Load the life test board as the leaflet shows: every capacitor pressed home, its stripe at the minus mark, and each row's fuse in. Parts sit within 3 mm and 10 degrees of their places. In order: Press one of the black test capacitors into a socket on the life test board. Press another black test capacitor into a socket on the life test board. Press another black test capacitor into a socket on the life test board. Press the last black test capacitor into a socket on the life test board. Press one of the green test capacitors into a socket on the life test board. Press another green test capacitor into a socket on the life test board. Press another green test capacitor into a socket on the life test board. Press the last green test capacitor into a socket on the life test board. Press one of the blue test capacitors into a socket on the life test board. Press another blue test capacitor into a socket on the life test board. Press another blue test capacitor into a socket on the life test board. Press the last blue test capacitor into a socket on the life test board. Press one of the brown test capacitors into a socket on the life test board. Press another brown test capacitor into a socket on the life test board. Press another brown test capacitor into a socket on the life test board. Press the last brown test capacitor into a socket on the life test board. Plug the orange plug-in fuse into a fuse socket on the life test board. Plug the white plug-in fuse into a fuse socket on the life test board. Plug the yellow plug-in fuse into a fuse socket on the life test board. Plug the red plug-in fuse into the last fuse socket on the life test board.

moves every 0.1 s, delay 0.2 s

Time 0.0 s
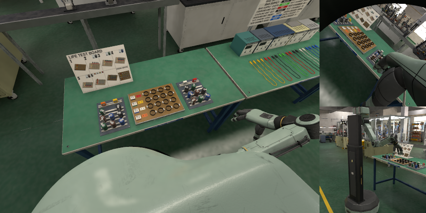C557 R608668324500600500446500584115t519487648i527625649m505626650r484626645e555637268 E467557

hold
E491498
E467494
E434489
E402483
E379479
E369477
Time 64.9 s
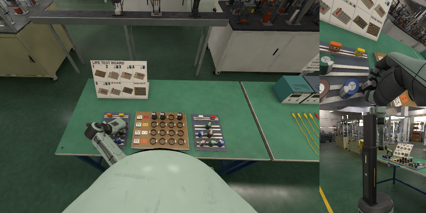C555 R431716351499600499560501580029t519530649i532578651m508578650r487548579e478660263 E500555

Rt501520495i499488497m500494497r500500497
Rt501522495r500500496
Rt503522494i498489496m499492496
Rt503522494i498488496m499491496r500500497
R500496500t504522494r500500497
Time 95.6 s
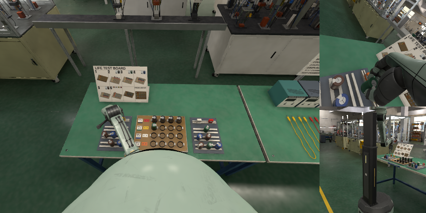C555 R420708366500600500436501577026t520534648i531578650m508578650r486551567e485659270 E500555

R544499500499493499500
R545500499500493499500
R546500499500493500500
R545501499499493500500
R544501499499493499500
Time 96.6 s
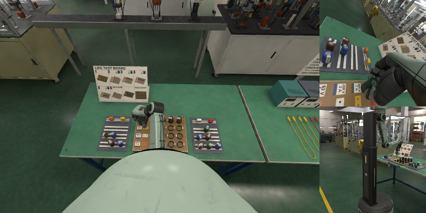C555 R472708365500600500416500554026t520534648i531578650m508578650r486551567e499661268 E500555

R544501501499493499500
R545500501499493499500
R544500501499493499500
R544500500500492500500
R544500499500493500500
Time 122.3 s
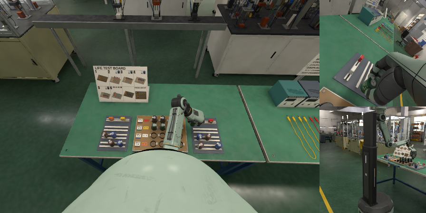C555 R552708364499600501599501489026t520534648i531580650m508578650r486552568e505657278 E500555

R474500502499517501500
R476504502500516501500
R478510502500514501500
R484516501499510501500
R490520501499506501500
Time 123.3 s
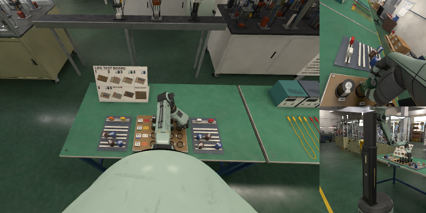C555 R534720365499600500587500451026t520534648i531580650m508578649r486552568e501652291 E500555

Rt503520494i498490497m499490496r500500499
R500500500
hold
R500500500
R500501500501502500500
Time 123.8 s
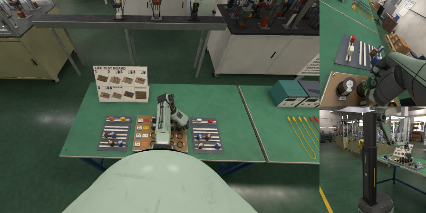C555 R534721365499600500587501451026t520534649i530581650m508578649r486552567e501652291 E500555

R499503499
R499504499500502500500
R500505500
R500505501
R500506500
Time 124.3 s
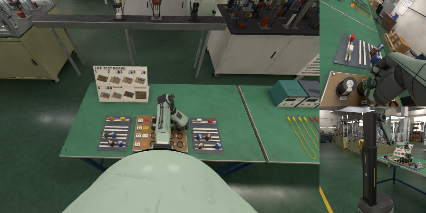C555 R534723365499600501586501449026t521534649i530581650m508578649r486552567e501651292 E500555

R500506500t501521494r500500501
R499506499t501524493i499488497m500489496
R499507499t502526491i499487496m500487495
R500509500t503529490i498485496m500486495
R500510500
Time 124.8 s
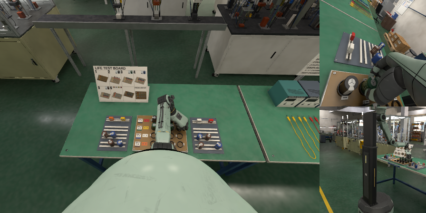C555 R534725365499600501586501449026t520534649i531580650m508578649r486552567e501651293 E500555

R500510500
R500500501
R500500500
hold
hold
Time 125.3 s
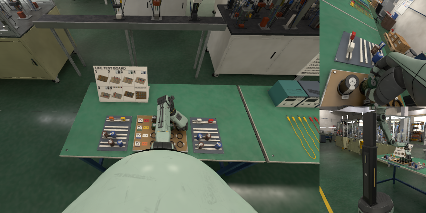C555 R534726365499600501586501449026t520534649i530580650m508578649r486552568e501651293 E500555

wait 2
Rt502525492i499488497m499488496
Rt501511497i499495499m500495498
Rt500499500i499500500m501500500
Ri500501500m500501500
Ri500501500
R499501500t500500499i500501500m500501500
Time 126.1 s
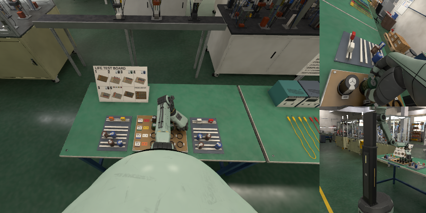C555 R534726365499600501586501449030t520532649i531582650m508580650r486552568e501651293 E500555

Rt500498500i500502500m500502500
R500501500t500493500i500506500m500507500r500499502
Rt500492501i500508500m500508500r500497507
Rt500495500i500505500m500505500r500497508
Ri500501500r500498508
Ri500497500r500499505
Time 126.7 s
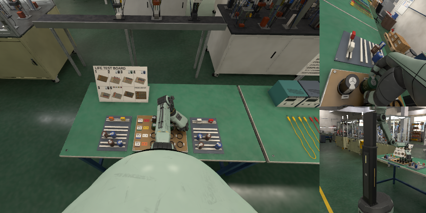C555 R534727365499600501586501449044t520525649i531589650m508587650r486550572e501651292 E500555

Rr500500503
Rr500500502
hold
Rt500499500i500501500m500501500
R500497500
R500493500
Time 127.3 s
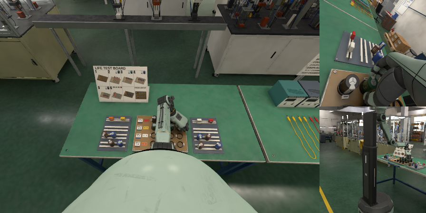C555 R534726365499600501586501449044t520525648i531587650m508588650r486548580e501651292 E500555

R500486499
R499480499
R491477497500497500500
R481477494500493500500
R468484491500489500500
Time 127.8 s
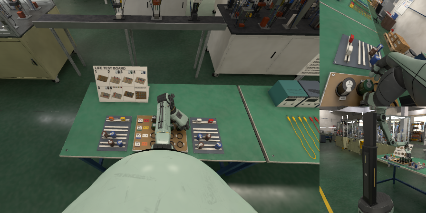C555 R532718364499600501587501451045t520524648i531588650m508589650r486548580e500652289 E500555

R458494488499487500500
R454499487499486500500
R454500487500485500500
R454501486500485500500
R454501486500485500500
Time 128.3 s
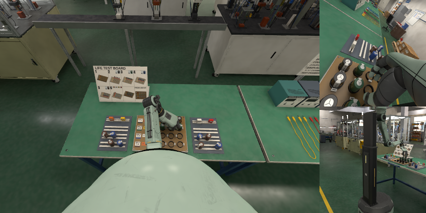C555 R508713357500600501597500476045t520524648i531588650m508589650r486548580e493658276 E500555

R453501487499485501500
R453502487499485501500
R454503487500485501500
R455502487500485501500
R455500486499485501500
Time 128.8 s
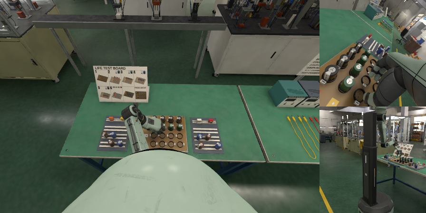C555 R483714350500600500600500505045t520524648i531588650m508589650r486548580e488661266 E500555

R454500486499485501500
R454500487500485501500
R454500488500485501500
R455500488500486501500
R457500488500486501500
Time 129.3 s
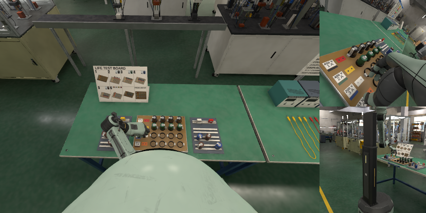C555 R460714343500600500595500530045t520524648i531588650m508589650r486548580e484661261 E500555

R460500488499487501500
R463500489499488501500
R468503491500489501500
R474506493500491501500
R481509495499494501500
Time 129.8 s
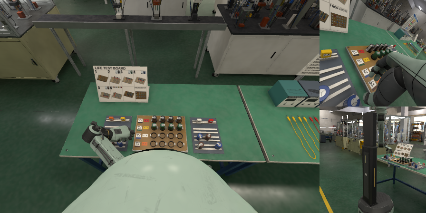C555 R438714337500600500585500552045t520524648i531588650m508589650r486548580e479660260 E500555

R486511497499496501500
R490510498500497501500
R494507499
R497503499500499500500
hold
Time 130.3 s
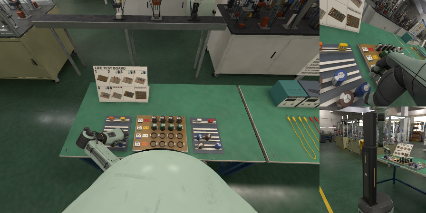C555 R431719335499600500581501559045t520524648i531588650m508589650r486548580e477660260 E500555

hold
R500503500
R500507500
R500510500
R500511500
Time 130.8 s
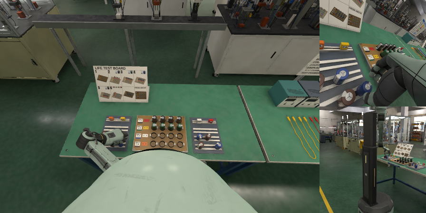C555 R431721335500600499581501559045t520524648i531588650m508589650r486548580e476660260 E500555

R500511500
R500510500
R500509500
R500507500
R500505500
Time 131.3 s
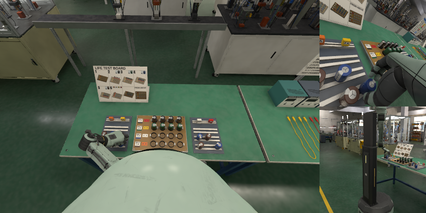C555 R431727335500600499581501559045t520524648i531588650m508589650r486548580e476660260 E500555

R500503500
hold
R500500500
Rt500501500i500498500m500498500
Rt500505500i500495500m500495500
Ri500495500
Ri500495500m500495500
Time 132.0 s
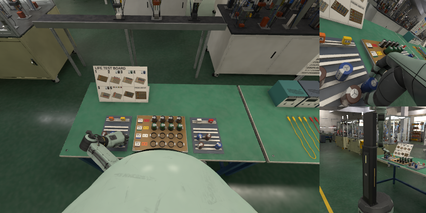C555 R430729335500600499581501559042t520526648i531586650m508586650r486548580e476660260 E500555

Rt499503500i500495500m500495500
Rt499503500i500495500m500495500
Rt500504500i500495500m500495500
Rt500499500i500499500m500495500
Rt501505499i500497499m500498499
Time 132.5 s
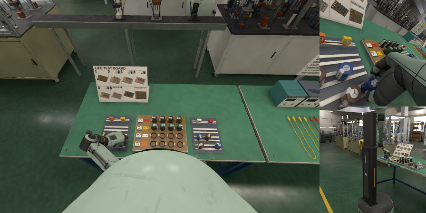C555 R430729335500600499581501559030t519530649i531579650m508579650r486548580e476660260 E500555

Rt502517496i499492498m499494497r500500497
Rt503528492i498487496m499490495r500500496
Rt502521494i498490497m499491496
Rt502521494i498488496m500490496r500500497
Rt502522494r500500497
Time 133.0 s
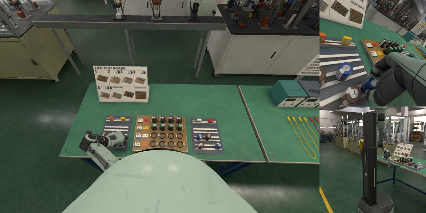C555 R431729335500600499581501559026t520533648i531578650m508578649r486549576e476660260 E500555

R500496500r500500497
R500491500t502523493i499487496m500489496r500501497
R500484500t502524493r500501497
R501478500r500501497
R502471501500498500500t502527491i497486496m499487495r500501497
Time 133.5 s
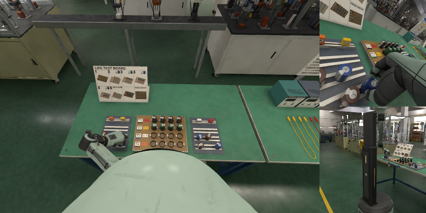C555 R430725335500600500581501559026t519532648i531577650m508577649r486549571e476660260 E500555

R505468502500494500500t503529490i497485495
R512472504500489500500r500501498
R518480505500485500500r500502499
R519489505500483500500m499486494r500501499
R516496504500483500500
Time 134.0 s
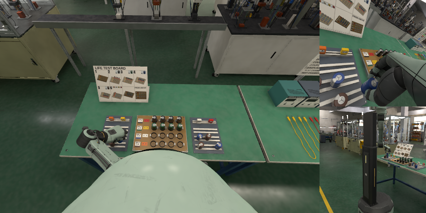C555 R435710336499600499570501571026t519533648i531578650m508578649r486551568e483662256 E500555

R514500503500483500500
R514501503501482500500
R514500504501483500500
R514500504501483500500
R513500504501483500500
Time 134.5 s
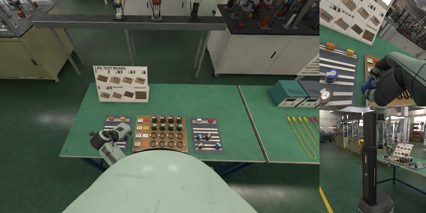C555 R444709339499600499539501592025t519533648i531578650m507577649r486552567e494664248 E500555

R513500503500483500500
R512499503500483500500
R511500503501483500500
R510501503500483500500
R510500503500483500500
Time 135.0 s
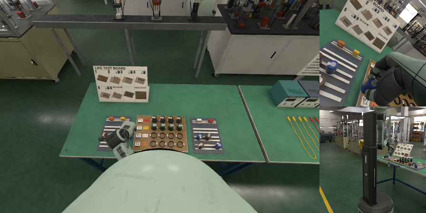C555 R450709340500600499510501599025t519533648i531578650m507577649r486552567e501664240 E500555

R510500503500483500500
R511500502500483501500
R510499502501483501500
R510499502501482500500
R510499503500482500500
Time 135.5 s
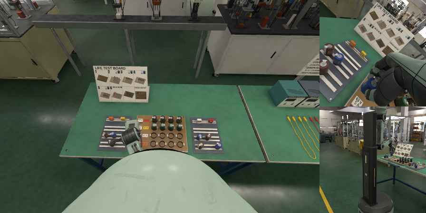C555 R455709342500600499477501597025t519533648i531578650m507577649r486552567e502664236 E500555

R509500503500483500500
R509500503500483500500
R509500502500483500500
R509500502500483500500
R510500502500483500500
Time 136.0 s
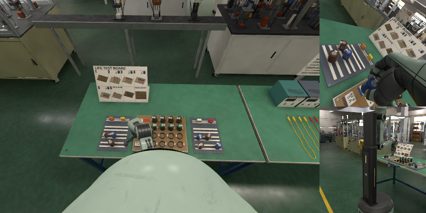C555 R460709343500600499445501584025t519533648i531578650m507577649r486552567e500664237 E500555

R510499503500483500500
R509499503500483500500
R509500504500483499500
R510500503499482499500
R511500503499482500500
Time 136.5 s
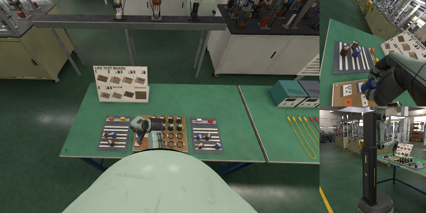C555 R466709345501600500421500561025t519533648i531578650m507577649r486552567e499664245 E500555

R511500503500483500500
R512500503500483500500
R512499503499483500500
R512499503499483500500
R512500504499483499500
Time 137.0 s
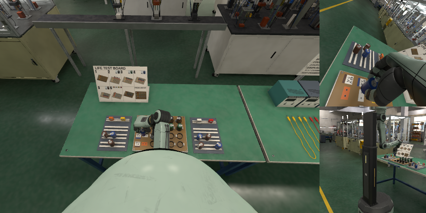C555 R472709346500600500404500528025t519533648i531578650m507577649r486552567e499663257 E500555

R513500504499483499500
R514499504500483500500
R515500504500483500500
R515502505499483500500t502528491i497483495m501487495
R516505505499484500500
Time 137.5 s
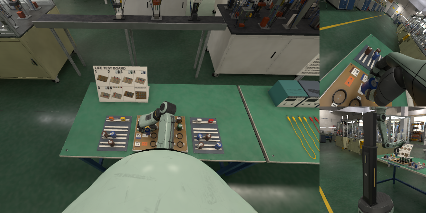C555 R479709348500600501400500498025t519533648i531578650m507577649r486552567e502660269 E500555

R516509505500486499500
R513515503500489499500
R509519502500492499500
R505519501
R501516501
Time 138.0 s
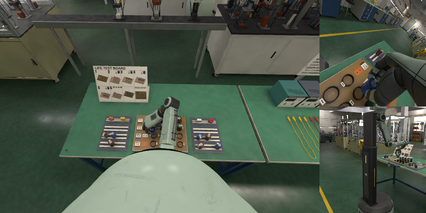C555 R487717350501600500404501473026t518533648i531577650m509578649r486552567e504657279 E500555

R500512500500500500500
R500508500
R500504500t504529491i498484495
hold
hold
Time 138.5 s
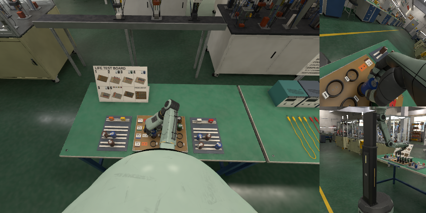C555 R487722350501600500404501473026t518533648i531577650m509578649r486552567e504657280 E500555

R499500499500501500500
R499501499500504500500
R498502499500507500500t505529491
R499503500
R500504500
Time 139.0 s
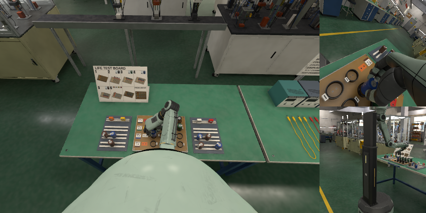C555 R487723350501600500402501479026t518533648i531577650m509578649r486552567e504657278 E500555

R500505500
R500505500
R499505500
R499505500
R500506499
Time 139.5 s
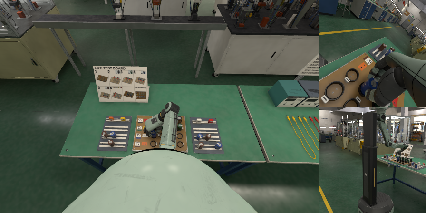C555 R487725350501600500402501479026t519533648i531577650m509577649r486552567e504657278 E500555

R500508499
R499510500t505529490
R499510500
R500500500
hold
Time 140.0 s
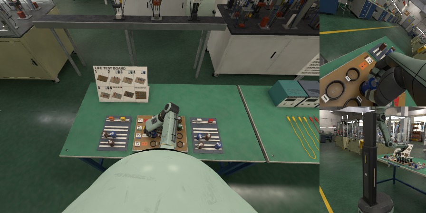C555 R487726351501600500402501479025t519532648i531576650m509577649r486552567e504657279 E500555

R499501500
hold
hold
hold
Rt503527492i498487496
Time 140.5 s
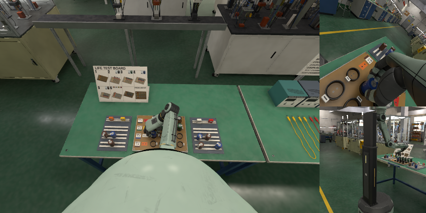C555 R487726350501600500402501479026t519532648i531577650m509577649r486552567e504657278 E500555

Rt501512497i499494498m499494498
R499501499t500499500i499500500m500500501
Ri500501500m500501500
Ri500501500
Rt501501500i500501500m500501500
Rt501499500i500502500m500502500
Rt501496500i500507500m500507500r500499502
Rt501493500i500509500m500509500r500498506
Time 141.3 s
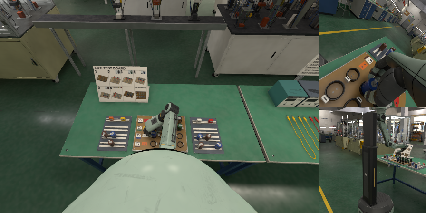C555 R487726350501600500402501479031t519529649i531579650m509579650r486552567e504657278 E500555

Rt500495500m500506500r500497508
Rt500499500i499503500r500498508
Rr500499506
Rt500502500
Rm499500500r500500502
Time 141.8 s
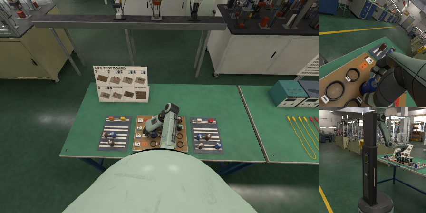C555 R487726350501600500402501479044t519524649i531587650m509587650r486548578e504657278 E500555

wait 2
R500496500t500499500i500501500m500501500
R501490500
R501484499
R502479499500501500500
R512477499500505500500
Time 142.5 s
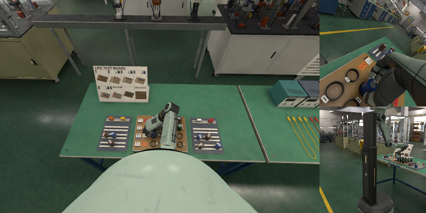C555 R487723350501600500402501479044t519525649i531588650m508588650r486548579e504658277 E500555

R524479498499510500500
R534488498499513500500
R540496498500516500500
R543500498500517500500
R543501498500517500500
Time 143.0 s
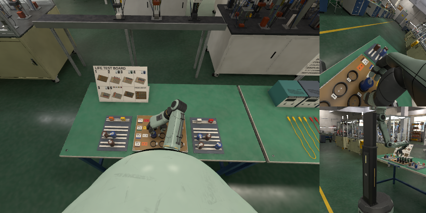C555 R499714349501600500400501496045t519524649i531588650m508588650r486548579e508659273 E500555

R543501498500517499500
R542500498499517499500
R544500497500517499500
R545499497500517499500
R544499498500517499500
